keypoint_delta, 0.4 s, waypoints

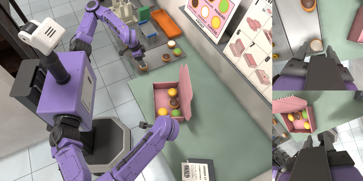R 65 837 313, 6 92 38, 4 37 -93, 40. L -29 927 778, 31 95 1, 6 -1 -100, 67. Base. Camera 1018, -7 85 52, 100 8 0

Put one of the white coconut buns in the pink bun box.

R500501501500500498500499498 L500502502500501501499500501 B500500500
